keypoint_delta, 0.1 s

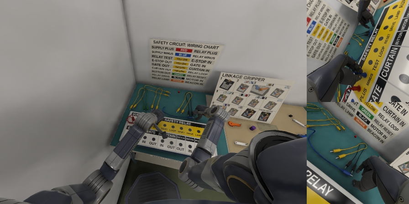R 302 674 409, -8 100 0, 6 0 100, 13, tips 14 27 125, 15 66 125, 7 44 74, -10 40 66, -22 39 59. L 23 631 342, -12 98 17, -66 5 -75, 0, tips 12 -40 124, 24 -54 125, 5 -54 125, -10 -42 61, -21 -40 55. Base. Head -11 52. Camera 708, 0 78 62, 100 0 0

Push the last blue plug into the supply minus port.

R500501501500499495500499504t500499500i500500500m500500500r500500499l501500500 L499515500499500494499501494t503492498i499503499m500503499r500501501l500500500 B500500500 E500500
